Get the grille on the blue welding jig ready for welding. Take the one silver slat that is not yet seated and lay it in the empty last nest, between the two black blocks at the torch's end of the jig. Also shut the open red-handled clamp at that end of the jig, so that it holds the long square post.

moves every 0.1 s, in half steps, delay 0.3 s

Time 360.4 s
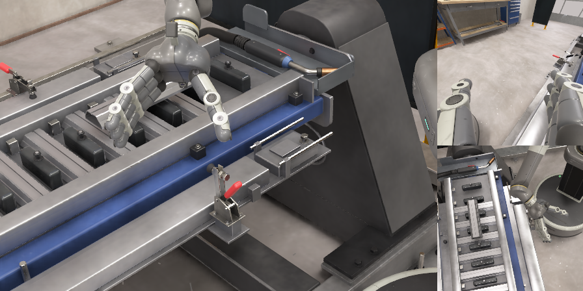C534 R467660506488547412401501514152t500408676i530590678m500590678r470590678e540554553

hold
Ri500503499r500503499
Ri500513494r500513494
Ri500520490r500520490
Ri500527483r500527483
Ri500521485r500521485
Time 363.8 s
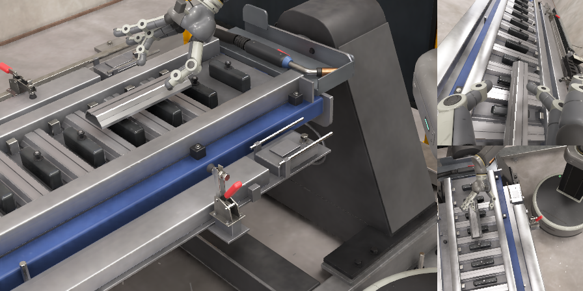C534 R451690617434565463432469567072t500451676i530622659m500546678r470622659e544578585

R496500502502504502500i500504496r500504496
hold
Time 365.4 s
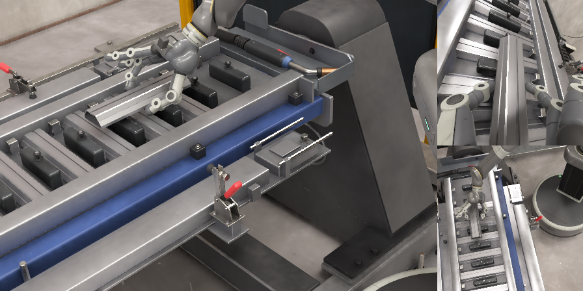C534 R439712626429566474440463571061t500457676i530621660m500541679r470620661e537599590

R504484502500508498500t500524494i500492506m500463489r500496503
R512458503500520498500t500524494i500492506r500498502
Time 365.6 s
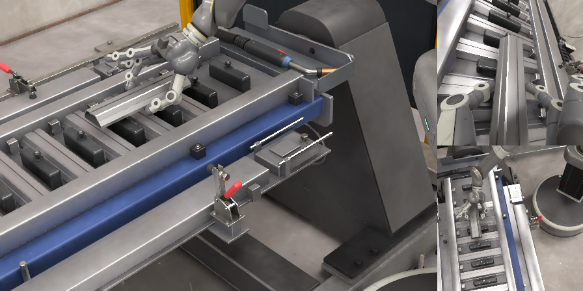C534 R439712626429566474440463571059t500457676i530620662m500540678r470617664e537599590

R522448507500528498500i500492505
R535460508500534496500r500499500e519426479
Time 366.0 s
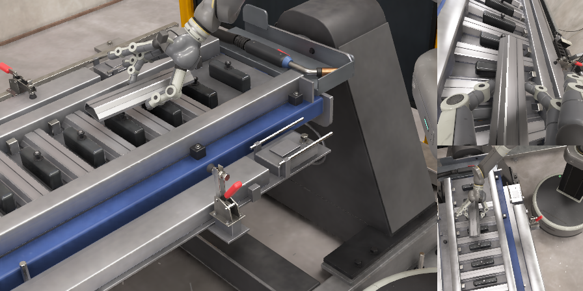C534 R441706626428566482447464577058t500458676i530610669m500539678r470609670e538593588

R549498511500538496500i500493503r500494503e519458489
R549500511500536496500e509464483
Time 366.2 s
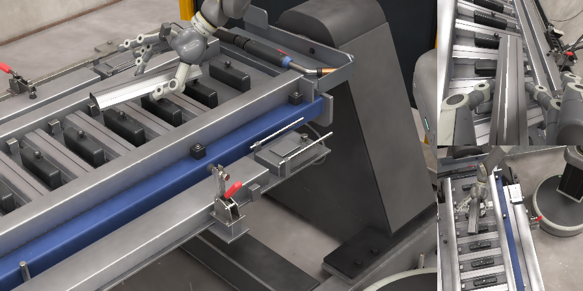C534 R445703628427567492458465584058t500458676i530606671m500539678r470608670e540584586

R549502509500536496500i500496502m500464488
R547502509500538496500i500496502r500495502
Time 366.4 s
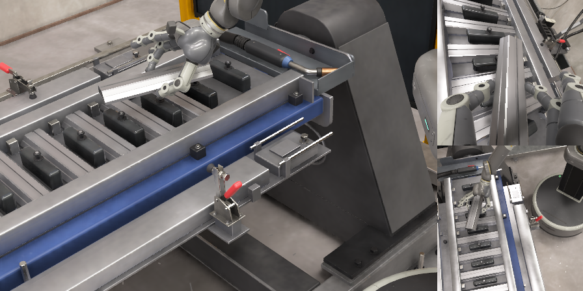C534 R451703629427568502470465589058t500458676i530603672m500539678r470607671e543579585

R547500511502538496500
R547500511502538496500i500497501r500495502
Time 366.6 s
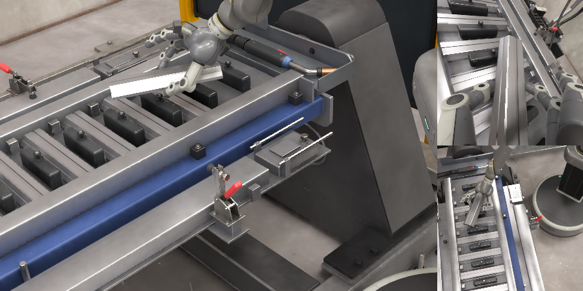C534 R456703631429570512483466592058t500458676i530599674m500539678r470602673e544574583

R547500513502538496500
R545498513502538496500
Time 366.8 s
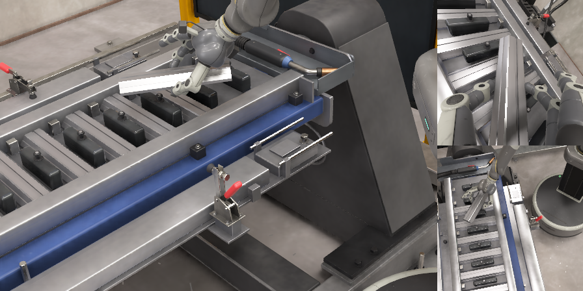C534 R462704632433571522496466594058t500458676i530597675m500539678r470599674e543571579

R545498513502538496500
R545500513500540496500e450504429
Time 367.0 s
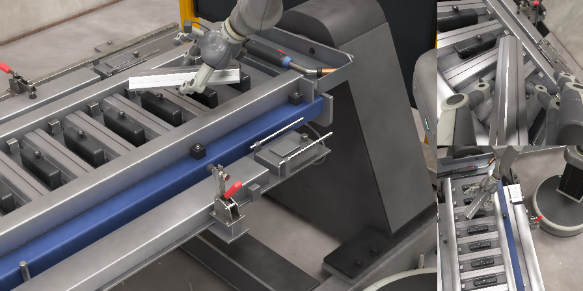C534 R467704634438572532509466594058t500458676i530595676m500539678r470597675e540569573

R545500513500540496500e441514417
R543500513502538496500e441522415
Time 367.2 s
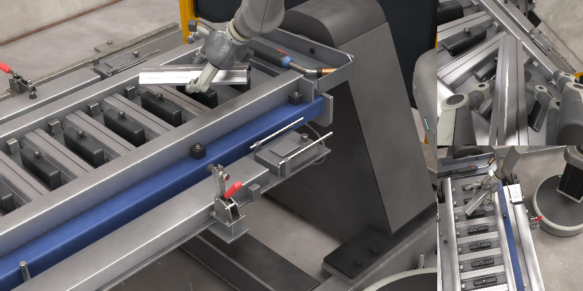C534 R473704635444572540522466591058t500458676i530595676m500539678r470596676e536568567

R543498513504538496500e447528419
R543498515502538496500e451532423
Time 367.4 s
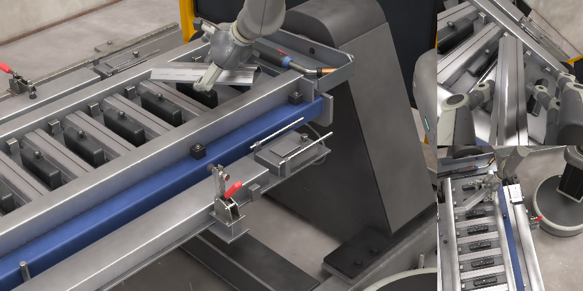C534 R478704637452573548535467587058t500458676i530595676m500539678r470596676e531568560

R541500514502538496500e451538425
R539498514502536496500e458540432
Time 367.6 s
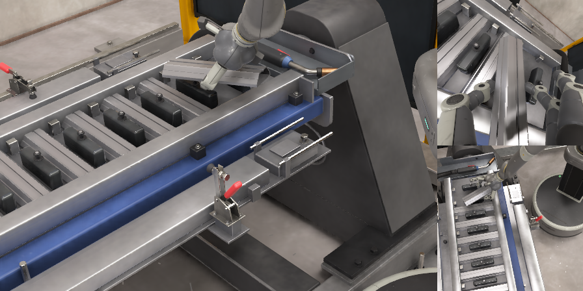C534 R484705639460574554547466581058t500458676i530595676m500539678r470596676e525569552

R527498510502526496500
hold
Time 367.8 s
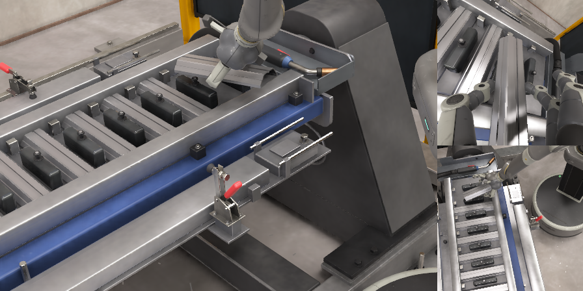C534 R489705641469575559558465574058t500458676i530595676m500539678r470596676e521572544

hold
R498498502502500500500
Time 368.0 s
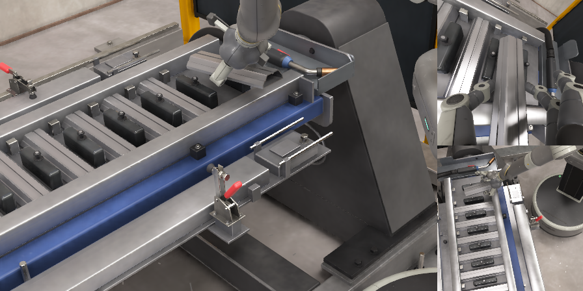C534 R494705642478575562566464566058t500458676i530595676m500539678r470596676e517576538

hold
hold
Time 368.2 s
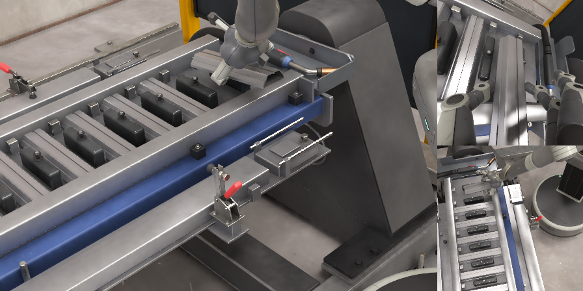C534 R494705642480575563568464564058t500458676i530595676m500539678r470596676e516577536

R498512500496500494500
R496534502489500489500
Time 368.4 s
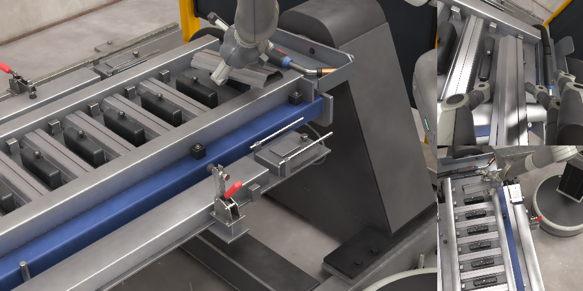C534 R494705643480575564568463564058t500458676i530595676m500539678r470596676e515578535

R496544504485500487500
R498542504485500487500
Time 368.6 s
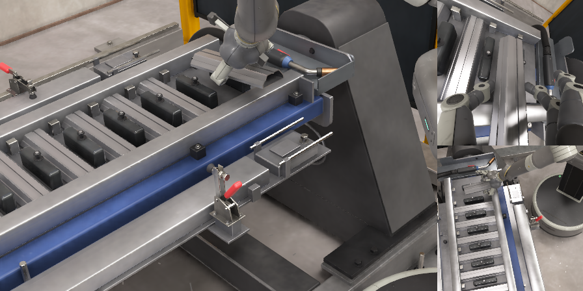C534 R494705642481575563567463564058t500458676i530595676m500539678r470596676e515578535

R498532502489500491500
R498522500t500523494m500465489r500499501
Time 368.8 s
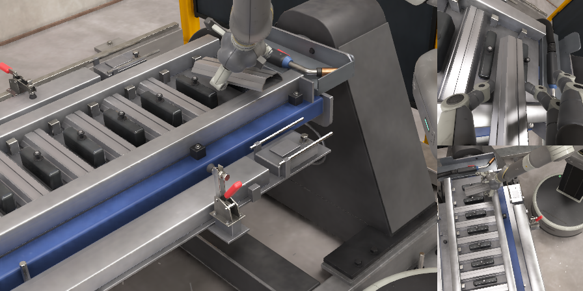C534 R494710643485579560566463566058t500458676i530595676m500539678r470596676e516578539

R500514500t500511498m500483496r500499500
Rt500499500m500500501r500500499
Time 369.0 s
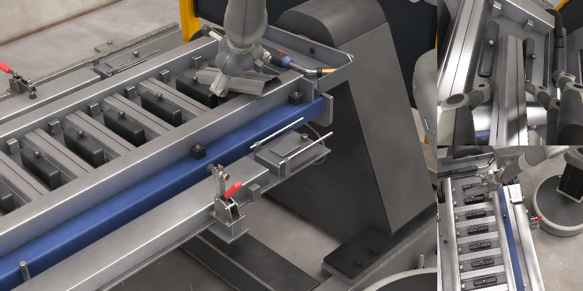C534 R494715643489582556564463567058t500458676i530595676m500539678r470596676e517579545

Rt500498500m500501500r500501500
Rt500497500m500502500r500501500
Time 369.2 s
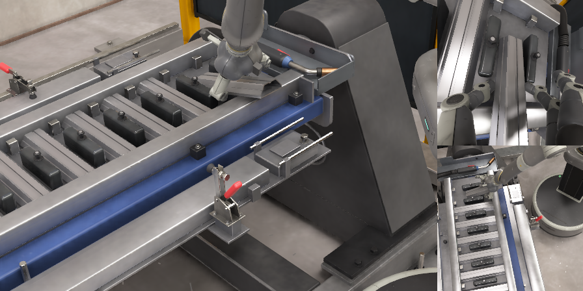C534 R493717643489583555564463568058t500458676i530595676m500539678r470595676e517580548

Rt500497500m500503500
Rt500496500i500510495m500505500r500509495
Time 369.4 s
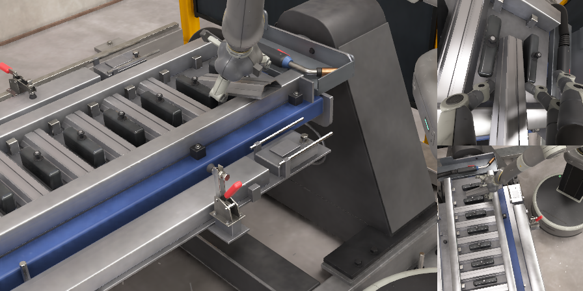C534 R493717643489583555564464568061t500456676i530595676m500540678r470595676e517581548

Rt500497500i500519489r500517491
Ri500520488r500517490
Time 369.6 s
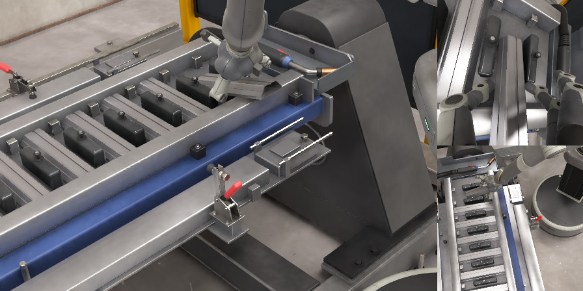C534 R493717643489583555564464568063t500455676i530595676m500542678r470596676e517581548

Ri500518488r500516489
Ri500512491r500513490
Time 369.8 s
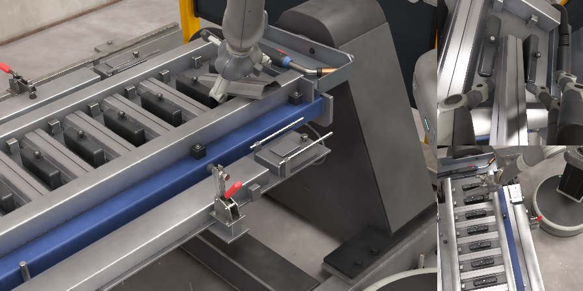C534 R493717643489583555564464568068t500453676i530600674m500544678r470601673e517581548

R504496498494500498500t500494500i500508494m500506500
R506484496484500499500r500505496
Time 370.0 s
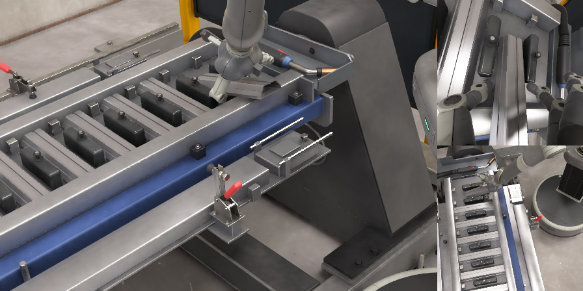C534 R493717643489583555564464568070t500452676i530614665m500546678r470612667e517581548

R506472498478500499500i500502498e586436593
R510468495476500497500r500501499
